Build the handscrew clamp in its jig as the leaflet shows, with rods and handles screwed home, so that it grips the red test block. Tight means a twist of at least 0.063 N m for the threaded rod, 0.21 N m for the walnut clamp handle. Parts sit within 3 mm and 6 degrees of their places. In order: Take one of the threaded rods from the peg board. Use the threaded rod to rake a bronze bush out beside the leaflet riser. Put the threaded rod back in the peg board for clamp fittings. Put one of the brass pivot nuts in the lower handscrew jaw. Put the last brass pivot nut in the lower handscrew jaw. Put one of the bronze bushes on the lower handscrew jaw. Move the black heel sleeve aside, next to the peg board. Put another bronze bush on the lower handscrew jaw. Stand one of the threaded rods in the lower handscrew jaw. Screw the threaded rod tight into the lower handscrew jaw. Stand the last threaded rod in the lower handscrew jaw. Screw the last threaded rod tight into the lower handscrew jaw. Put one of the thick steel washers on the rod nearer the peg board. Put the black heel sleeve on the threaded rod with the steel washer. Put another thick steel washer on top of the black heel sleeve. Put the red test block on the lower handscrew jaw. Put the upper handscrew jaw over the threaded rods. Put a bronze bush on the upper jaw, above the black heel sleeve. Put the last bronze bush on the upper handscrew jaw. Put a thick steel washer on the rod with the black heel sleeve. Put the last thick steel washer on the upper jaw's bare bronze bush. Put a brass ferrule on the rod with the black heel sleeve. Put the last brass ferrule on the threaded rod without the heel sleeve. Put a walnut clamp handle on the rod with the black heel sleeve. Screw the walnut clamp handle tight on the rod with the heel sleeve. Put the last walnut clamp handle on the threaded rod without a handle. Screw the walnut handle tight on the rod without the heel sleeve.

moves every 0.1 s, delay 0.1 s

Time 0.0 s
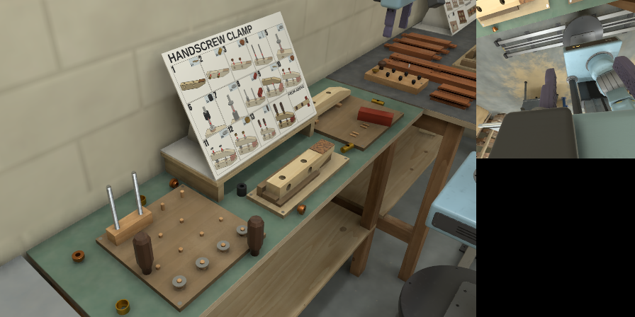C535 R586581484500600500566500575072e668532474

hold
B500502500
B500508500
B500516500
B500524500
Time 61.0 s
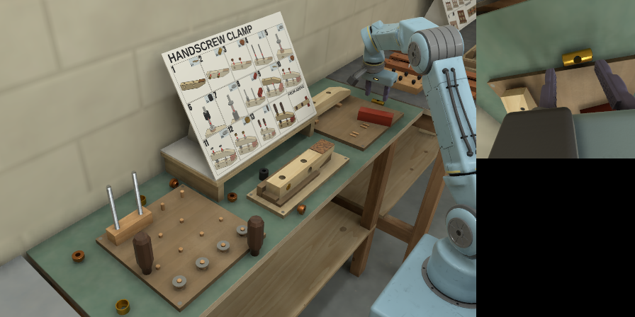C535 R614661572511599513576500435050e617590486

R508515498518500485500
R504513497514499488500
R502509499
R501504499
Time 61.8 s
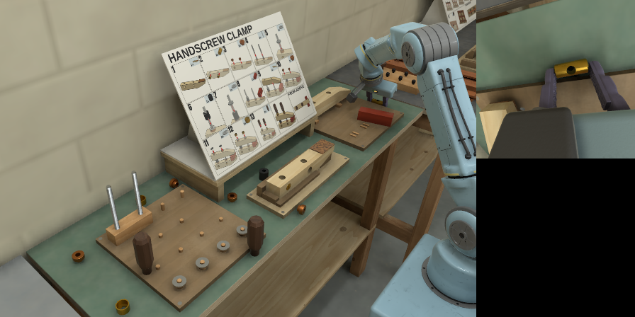C535 R617667571526592530576500435040e610587480

R500500500500500500490
R500500500500500500490
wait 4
R496489498501500499500
R489478494503500498500
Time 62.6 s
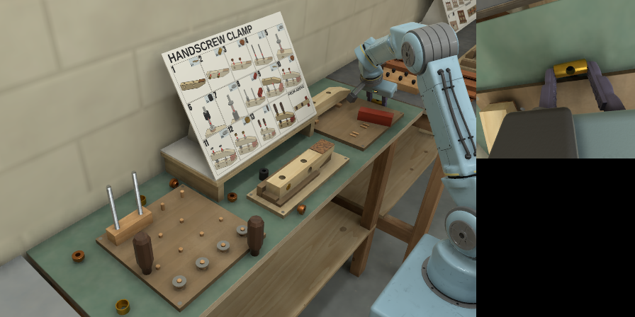C535 R617667571526592530576500435039e610587480

R476477485506501495500e486488477
R468487479508502492500e477491472
R472501482507501493500
R484511490505501496500
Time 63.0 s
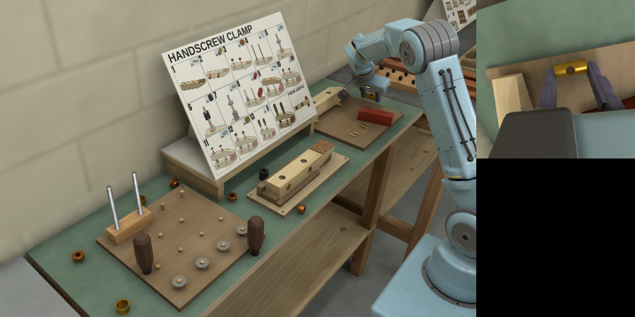C535 R607659565533587537575500434039e604583471

R494512497
R498507499
R500505499
R500505499
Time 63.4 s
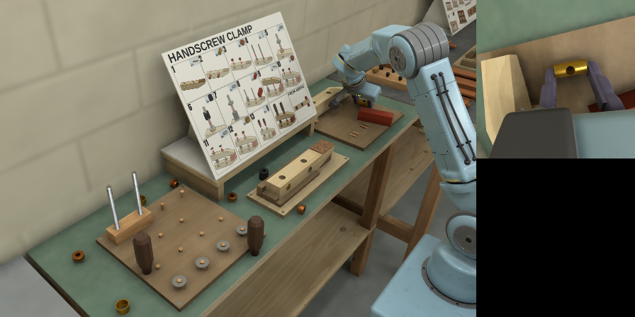C535 R603663563536584541575500434039e599584469

R500503500
hold
hold
R500502500500500500515
R500502500500500500506
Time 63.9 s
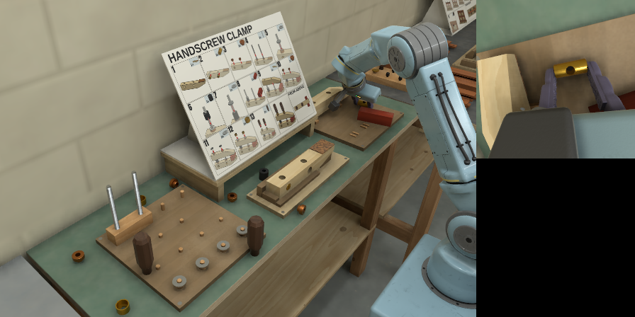C535 R603664563536584541575500434039e599585469

hold
hold
R501502501499500500506
R500502501
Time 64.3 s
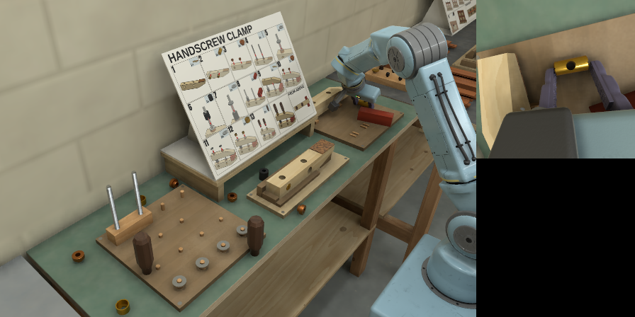C535 R602664563536584541575499434045e599585470

R499496502
R499486502
R502478498499496501479
R505477494497489501500
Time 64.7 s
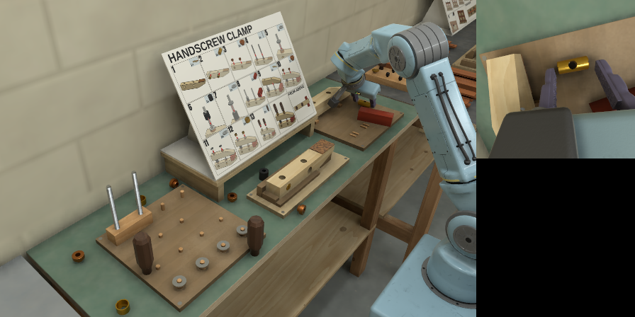C535 R602660563536584540575499434050e599584469

R506484493493481501500
R502494495489473501500
R501498496487468501500
R501500495487467501500
